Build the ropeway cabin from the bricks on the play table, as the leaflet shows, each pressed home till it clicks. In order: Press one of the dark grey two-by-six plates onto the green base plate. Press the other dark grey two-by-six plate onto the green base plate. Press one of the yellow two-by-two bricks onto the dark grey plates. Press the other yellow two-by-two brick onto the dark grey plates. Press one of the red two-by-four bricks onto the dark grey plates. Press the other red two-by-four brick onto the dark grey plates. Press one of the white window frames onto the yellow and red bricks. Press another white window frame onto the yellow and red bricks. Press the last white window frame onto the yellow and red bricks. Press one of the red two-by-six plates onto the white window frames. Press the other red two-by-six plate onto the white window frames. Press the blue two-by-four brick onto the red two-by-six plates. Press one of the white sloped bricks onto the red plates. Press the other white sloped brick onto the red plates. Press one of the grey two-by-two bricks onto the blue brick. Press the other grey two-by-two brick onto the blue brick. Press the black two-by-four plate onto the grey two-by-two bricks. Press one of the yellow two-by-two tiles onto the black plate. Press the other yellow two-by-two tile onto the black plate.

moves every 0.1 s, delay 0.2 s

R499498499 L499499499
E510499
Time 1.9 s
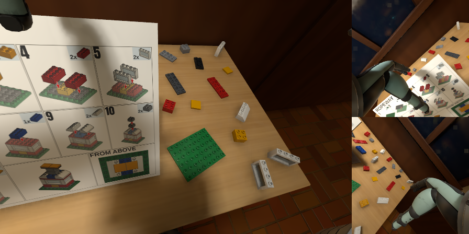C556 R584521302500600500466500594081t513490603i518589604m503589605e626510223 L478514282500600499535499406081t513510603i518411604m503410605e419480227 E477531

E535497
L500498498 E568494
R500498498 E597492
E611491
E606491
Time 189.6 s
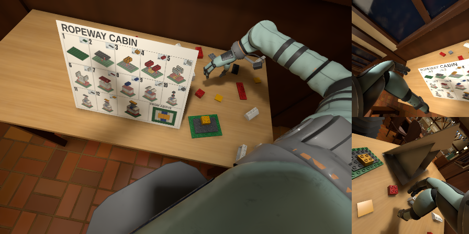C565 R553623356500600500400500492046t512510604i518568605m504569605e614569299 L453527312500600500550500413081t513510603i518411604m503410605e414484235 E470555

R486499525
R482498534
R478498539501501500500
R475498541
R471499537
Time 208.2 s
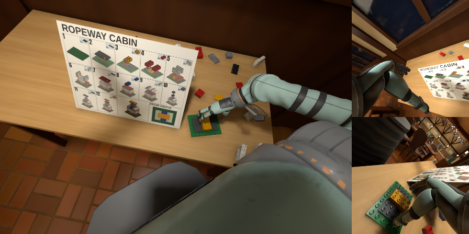C565 R548629312498600500400498493077t512494604i518584605m503583605e627566272 L453527312500600500550500413081t513510603i518411604m503410605e414484236 E470555

R516494530501518499500
R516495529500518499500
R516495529500518499500
R516494529501518499500
R515493529501517499500
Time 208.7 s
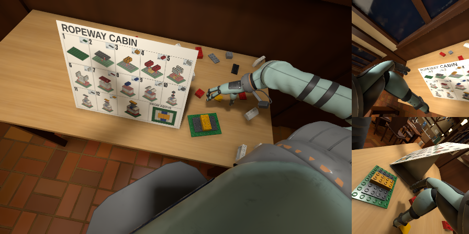C565 R557626329499600499403499526078t512494604i518585606m503584605e627563272 L453527312500600500550500413081t513510603i518411604m503410605e414484236 E470555

R512493531501517499500
R506495535501518499500
R499497538501518500500
R493498542500518500500e487503531
R489499544500518499500
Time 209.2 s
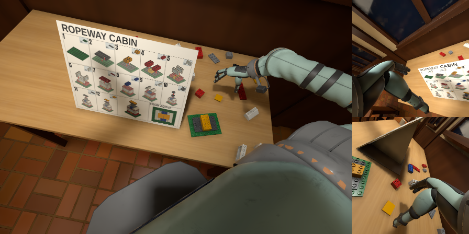C565 R564624347500600500418500557078t512494604i518585606m503584605e626561278 L453527312500600500550500413081t513510603i518411604m503410605e414484236 E470555

R487500545501518499500
R486501546502518500500
R485500545502517500500
R484500544501517500500
R484500544501518500500
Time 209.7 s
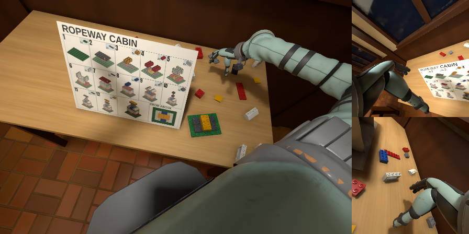C564 R559625372500600499441501581078t512494604i518585606m503584605e617565296 L453527312500600500550500413081t513510603i518411604m503410605e414484236 E470555

R485502543501518499500
R486504540501516499500
R486505536502515499500
R486508530502513499500
R487511524501510499500
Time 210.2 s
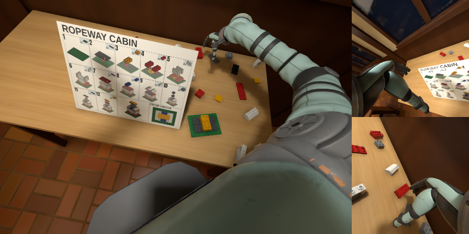C565 R552627396500600499471501596078t512494604i518585606m503584605e599576312 L453527312500600500550500413081t513510603i518411604m503410605e414484235 E470555

R488513518501507499500
R491513513501505499500
R494509508501503500500
R496505503501502500500
R497501500
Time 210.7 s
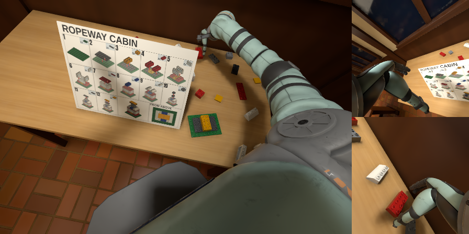C565 R546634409500600499489501599078t512494604i518585606m503584605e582581320 L453527312500600500550500413081t513510603i518411604m503410605e414484235 E470555

hold
R499498499
hold
hold
R501503498
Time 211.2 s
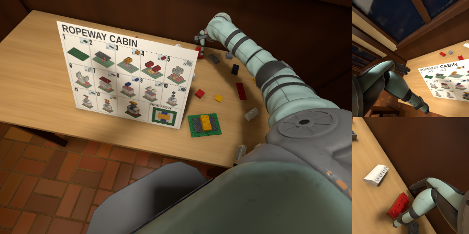C565 R545636410500600500490500600078t512494604i518585606m503584605e579582321 L453527312500600500550500413081t513510603i518411604m503410605e414484235 E470555

R502508497
R502509497
R501508497
R500506498
R499504498
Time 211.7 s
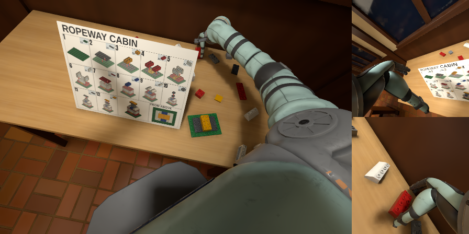C565 R546639410500600500490500600078t512494604i518585606m503584605e579583320 L453527312500600500550500413081t513510603i518411604m503410605e414484235 E470555

hold
hold
R500498499
hold
hold
hold
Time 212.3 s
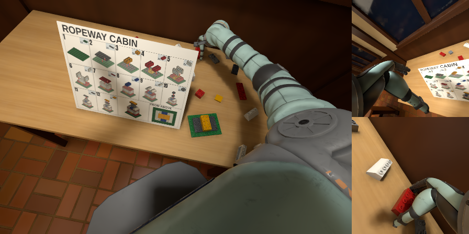C565 R546642410500600500490500600078t512494604i518585606m503584605e578584320 L453527312500600500550500413081t513510603i518411604m503410605e414484235 E470555

hold
R499497498
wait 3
Rt501505500i500496500m500495500
R500497499
Rt500505500i500496500m500495500
Rt500504500i500497500m500495500
Rt500505500i500496500m500495500
Rt500505500m500495500
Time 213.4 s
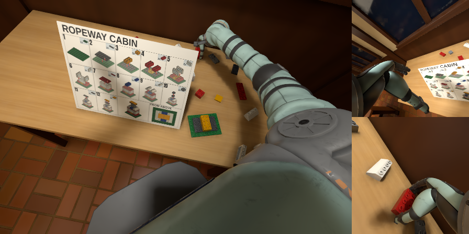C565 R546642410500600500490500600068t513499605i518580606m503579605e578584320 L453527312500600500550500413081t513510603i518411604m503410605e414484235 E470555

Rt500505500i500497500m500495500
Rt500499500i500497500m501500500
Ri500497500
Ri500497500
Rt500505500i499500500m500498500
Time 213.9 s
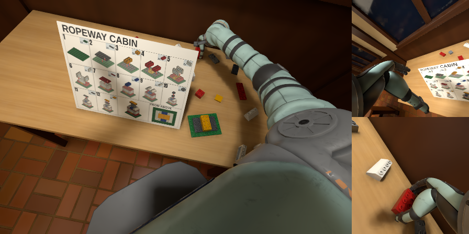C565 R546642410500600500490500600062t513501604i518576606m503576605e578584320 L453527312500600500550500413081t513510603i518411604m503410605e414484235 E470555

Rt500513500i500496500m500496500
Rt501519499i500492500m500494499
Ri500490500
Rt501518499i500489500m500492499
hold
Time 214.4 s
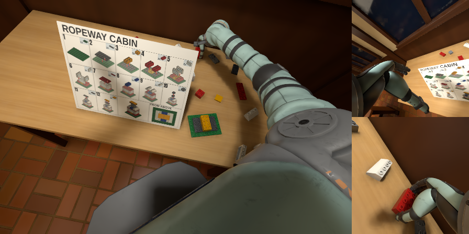C565 R546642410500600500490500600059t513504604i518575605m504575605e578584320 L453527312500600500550500413081t513510603i518411604m503410605e414484235 E470555

hold
R500494498
R500489497
R500483493
R499478488
R501475481
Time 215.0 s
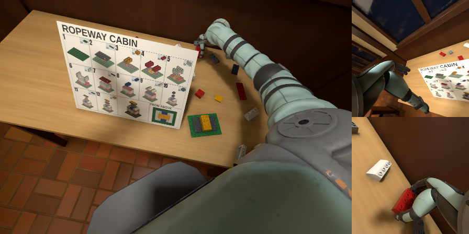C565 R546640410500600500490500600059t513504604i518575606m504575605e579584320 L453527312500600500550500413081t513510603i518411604m503410605e414484235 E470555

R502473476
R503476474
R503481475
R503486482
R501492489
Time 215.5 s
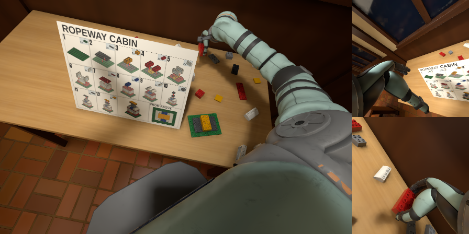C564 R547628400500600500490500600059t513504604i518575606m504575605e592580315 L453527312500600500550500413081t513510603i518411604m503410605e414484235 E470555

R500495494
hold
hold
hold
B496501497
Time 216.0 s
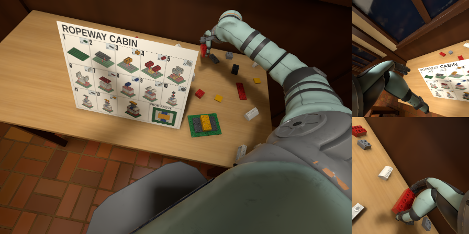C565 R548625394500600500490500600059t513504604i518575606m504575605e596578313 L453527312500600500550500413081t513510603i518411604m503410605e414484235 E470555

B485506490
B471512480
B460517472
B455520468
B456519469
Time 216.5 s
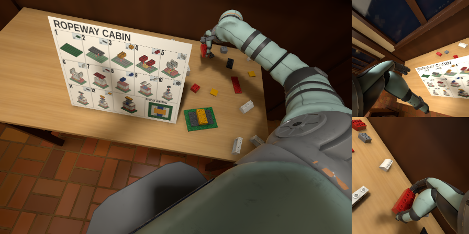C565 R548625393500600499490501600059t513504604i518575606m504575605e596577313 L453527311500600499550499413081t513510603i518411604m503410605e414483233 E470555

B463516474
B475511483
B490504492
hold
hold
